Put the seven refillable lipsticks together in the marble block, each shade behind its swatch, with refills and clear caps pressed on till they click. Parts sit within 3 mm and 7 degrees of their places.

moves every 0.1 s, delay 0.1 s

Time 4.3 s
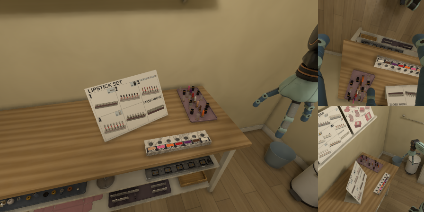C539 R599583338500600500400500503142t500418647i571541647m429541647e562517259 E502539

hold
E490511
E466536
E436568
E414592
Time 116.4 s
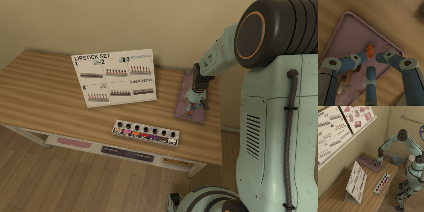C556 R544664360500600500401500516020t500482647i515509646m484509646e548532307 E497556

R500516500
R500516500
R500514500
R501511499
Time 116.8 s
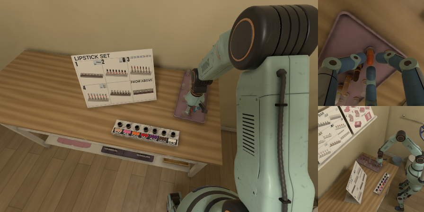C556 R544671360500600500401500516020t500482647i515509646m484509646e548537311 E497556

R501508500
R500504500
R500502500
R500501500500499500500
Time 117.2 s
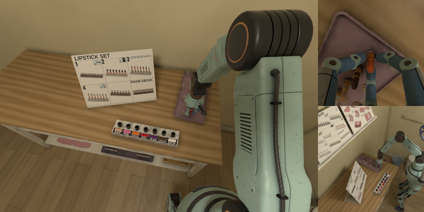C556 R545675360500600500401500516020t500482647i515509646m484509646e548539313 E497556

R500500500
hold
Rt500505500i497498500m504498500
hold
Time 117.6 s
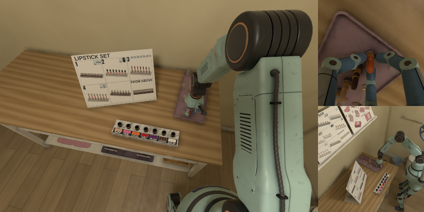C556 R545675360500600500401500515020t500482647i515509646m484509647e548539313 E497556

Rt500505500i496498500m504497500
Rt500505500i496498500m504497500
Rt500500499m500499500
Rt500501499i499499500m502499499
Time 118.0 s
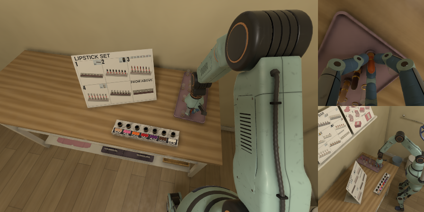C556 R545675360500600500401500515012t500487647i512507647m487508648e548539313 E497556

Rt500507496i492495495m510494494
Rt500514494i486491491m517490490
Rt500513494i487492492m515491491
R500499500
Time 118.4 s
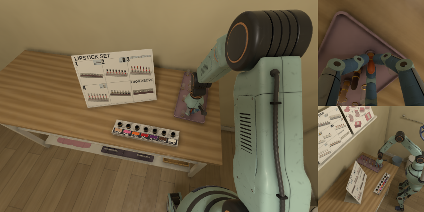C556 R545675360500600500401500515009t500488646i511506646m489507646e548539313 E497556

R500494500
R500488500i487493492
R500480500
R500473500
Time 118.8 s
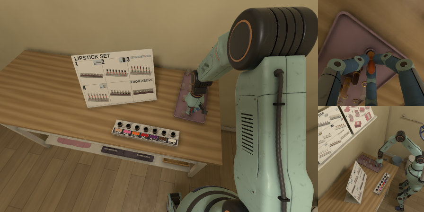C556 R545671360500600500401500515009t500488646i511506646m489507646e548537311 E497556

R499467499
R496464499500501500500
R488471496500503500500i486493492m515490491
R478480493500505501500t500513493i484491490m517489489
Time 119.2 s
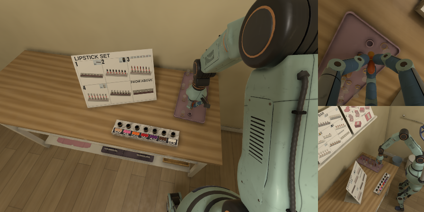C556 R543657359500600501401500516009t500488646i511506646m489507646e548529304 E497556

R468490489500507501500t500512494i486493492m515490491
R461497487500509501500t500511494i487493492m514490491
R459500486500509501500
R458500486500509501500t500512494m515490490
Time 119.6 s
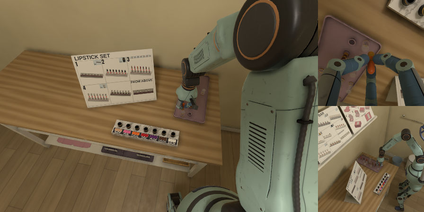C556 R529653354499600501404499528009t500488646i510506646m488507646e542525298 E497556

R459501486500509501500t500511495m515491492
R460502486500509501500t500512494m515490490
R459501486500509501500t500513493i485492490m517489489
R459500486500509501500t500511495i488493493m515490491
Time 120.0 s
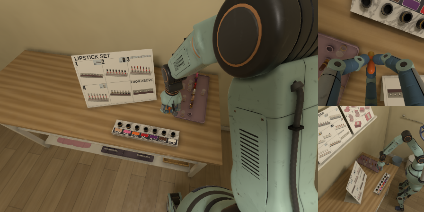C556 R511654348499600501409499541009t500488646i510506646m488507646e534524296 E497556

R459500486500509502500
R459501486500509502500t500512494i486492492m516489490
R459501486500509501500i487493492m515490490
R459501486500509501500t500511494i487494493m514491491
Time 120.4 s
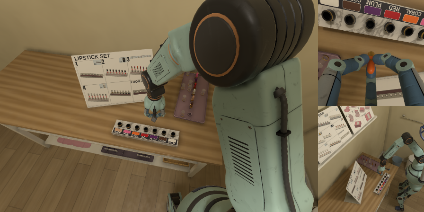C556 R493654342498600502415497553009t500488647i510506646m488507646e526525293 E497556

R460501486501509501500
R462501487501509501500t500512494i487493492m515490491
R468505490500507502500t500511494
R477512492500505501500i488493493
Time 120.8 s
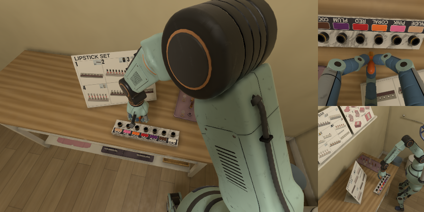C556 R475654336498600504423496564009t500488646i510506646m488507646e517527291 E497556

R488516496500503501500
R496518499
R500514500
R500509500
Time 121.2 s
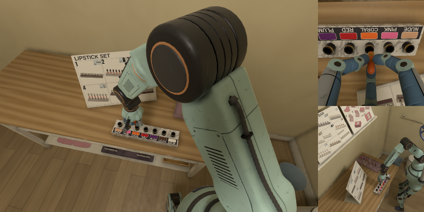C556 R471661335497600503426496567009t500488646i510506646m488507646e512531292 E497556

hold
hold
hold
R501501499500500499500
R501503499500500496500
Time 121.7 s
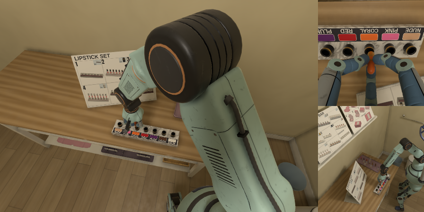C556 R471663335497600503426495567009t500488646i510506646m488507646e511532293 E497556

R501504499500500496500
R501504500
R501503500
R500504500
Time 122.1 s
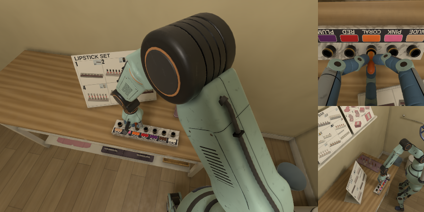C556 R471664334501600503425498567009t500488646i510506646m488507646e510534294 E497556

R500504500
R500504501
R500503501
R500504500
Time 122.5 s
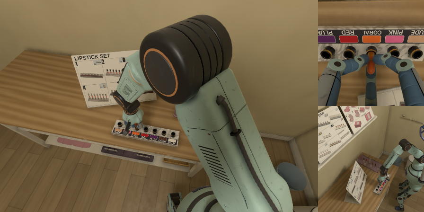C556 R471666334501600503425498567009t500488646i510506646m488507646e509535294 E497556

R500504500
R500504500
R500504500
R500504500
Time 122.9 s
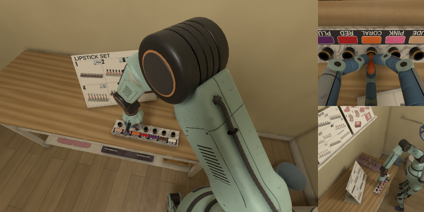C556 R471668334501600503425498567009t500488646i510506646m488507646e509536295 E497556

R500503500
R500503500
R500503500
R500504500
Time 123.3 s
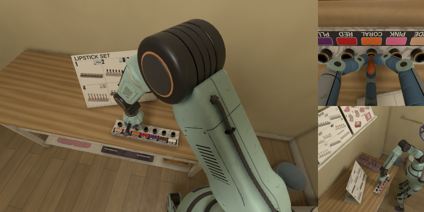C556 R471669334501600503425498567009t500488646i510506646m488507646e508537296 E497556

hold
R500500500t499513494i485493491m517488489
Rt499514493i484492490m518488488
Rt499514493
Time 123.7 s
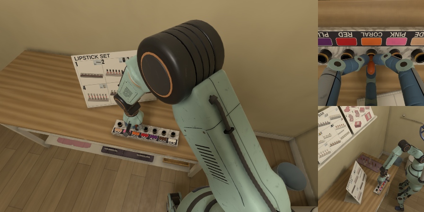C556 R471669334501600503425498567009t500488646i510506646m488507646e508537296 E497556

hold
Rt499513493
hold
Rt499512493i485493491m517489489
Rt500506498i493497497m508495496
Rt500499500i501500500m499500500
Rt500497500i502501500m498501500
Rt500496500i504502500m496502500
hold
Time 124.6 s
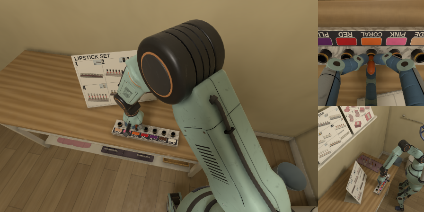C556 R471669334501600503425498567013t500486646i512507646m486508647e508537296 E497556

Rt500498500m498501500
Rt500498500
Rt500498500
Ri501500501
R500499500t500499500
R500496500
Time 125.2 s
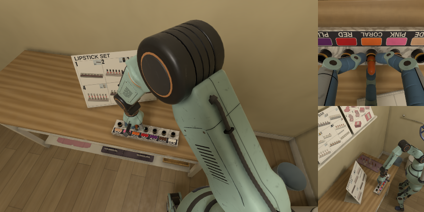C556 R471670334501600503425498567020t500482647i515509646m484509647e508537296 E497556

R500494500
R500491500
R500489500
R500486500
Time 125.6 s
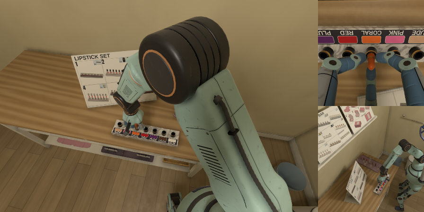C556 R471666334501600504425498567020t500482646i515509647m484509647e509535295 E497556

R500484500
R500485500
R500488500
R500493500
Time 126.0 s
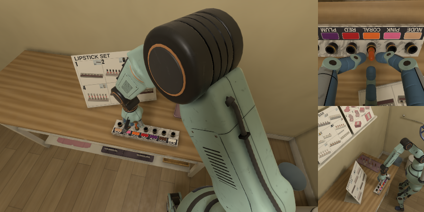C556 R471660334501600504425498567020t500482646i515509647m484509647e511532292 E497556

R500498500
hold
hold
R504496502
R509491504
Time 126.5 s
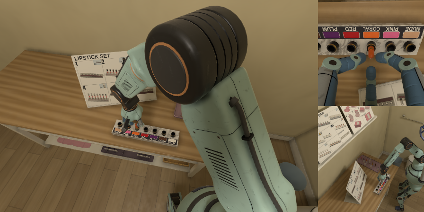C556 R472659334501600503425498567020t500482646i515509647m484509647e512531292 E497556

R515489507500499500500
R521490510500498500500
R529495514500496499500
R536498517500494499500
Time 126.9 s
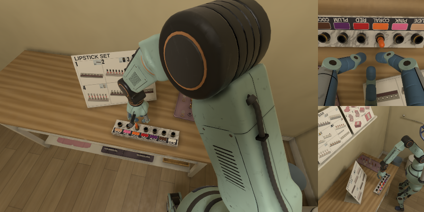C556 R479654338501600503424498565020t500482646i515509647m484509647e516528291 E497556

R539500519499492500500
R539500520499492500500
R539500520500493500500
R539499519500493499500
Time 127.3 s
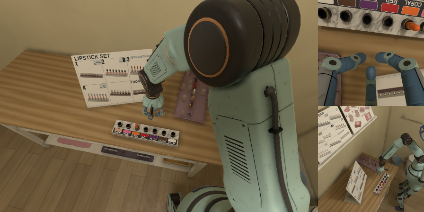C556 R496654346500600502417499556020t500482646i515509647m484509647e524527295 E497556

R539499519500493499500
R540500520499492500500
R540501520499492500500
R540500519500493499500
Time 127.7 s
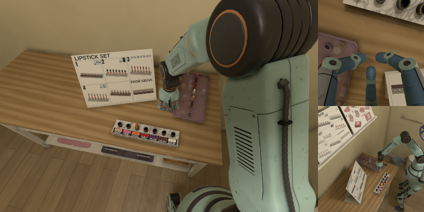C556 R513654355500600501411499546020t500482646i515509647m484509647e533527299 E497556

R540500519500493499500
R539500519499493499500
R540500520500493500500
R540500519500492500500
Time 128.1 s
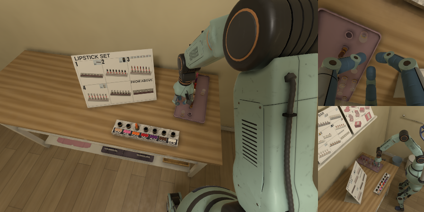C556 R531654363500600500407500536020t500482646i515509647m484509647e541529303 E497556

R538502519500492499500
R534505518500493499500
R522511512
R511518505500499500500
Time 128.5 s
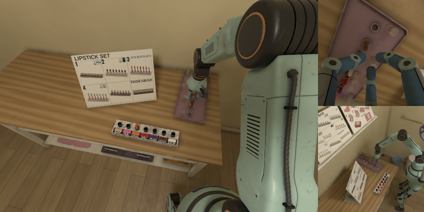C556 R546656371500600500403500526020t500482646i515509647m484509647e549533307 E497556

R504518502
R501515500
R500508500500500499500
R500503500
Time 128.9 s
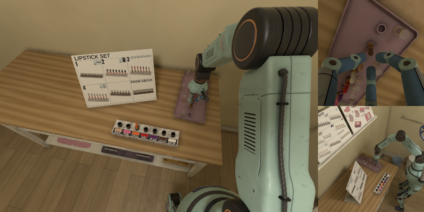C556 R548663372500600500403500525020t500482646i515509647m484509647e550537311 E497556

hold
hold
R500503499
R500507499
R500511500
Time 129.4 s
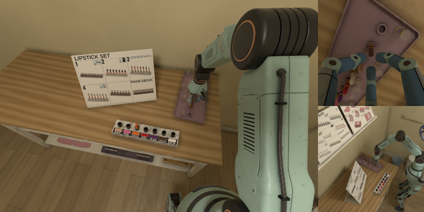C556 R548663372500600500403500525020t500482646i515509647m484509647e550538312 E497556

R500514500
R500517500
R500517500
R500514500
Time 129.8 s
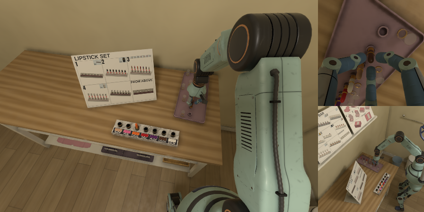C556 R548669372500600500403500525020t500482646i515509647m484509647e550541315 E497556

R500511500
R500508500
R500505500
hold
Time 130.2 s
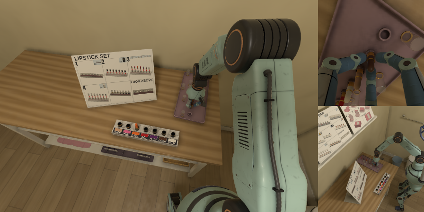C556 R548675372500600500403500525020t500482646i515509647m484509647e550545317 E497556

hold
hold
Rt500505500i495497500m505497500
hold
Rt500505500i495497500
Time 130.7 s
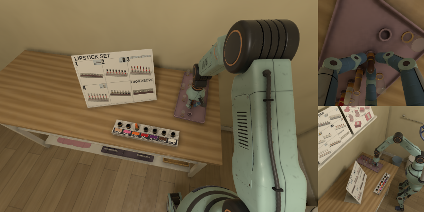C556 R548675372500600500403500525016t500484647i514508647m486508647e550545317 E497556

Rt500505500i495497500m505497500
Rt500504498i494497497m506497497
Rt500509495i487492492m513492492
Rt500515491i480489486m520488486
Rt500516491i480489486m520488486
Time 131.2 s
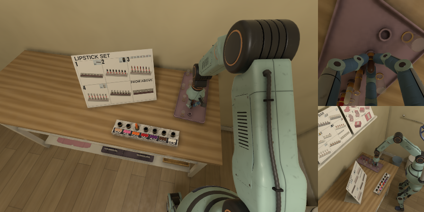C556 R548675372500600500403500525010t500487647i511506647m488507647e550545317 E497556

hold
Rt500515492
hold
hold
R500495500
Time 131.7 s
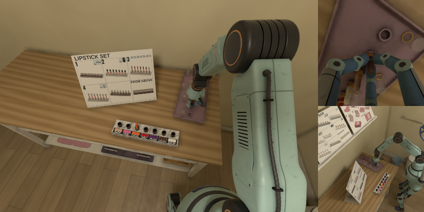C556 R548675372500600500403500525009t500487646i510506646m489506647e550545317 E497556

R500488500
R501481500
R501475499
R500468500
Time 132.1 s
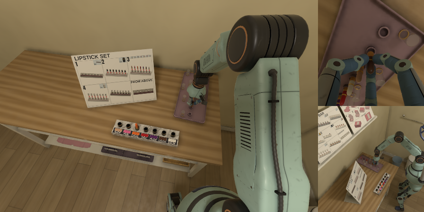C556 R548669372500600500403500525009t500487646i510506646m489506647e550542315 E497556

R498464499
R494468494500501500500
R489475488500503500500
R482486481499506500500
